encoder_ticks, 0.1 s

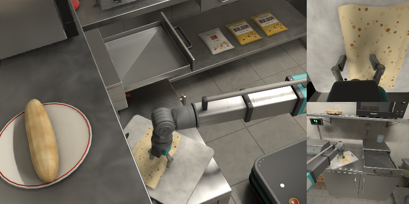R joints 11 133 133 9 -82 -51, 815 -113 20, 17 13 -98, 63 -77 0, 57. Torso joints 580. Camera 959 414 1055, -17 -59 -79, -93 36 -8
2170,133,133,2156,1115,1470,57,580

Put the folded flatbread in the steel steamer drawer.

2172,133,133,2161,1113,1469,56,580
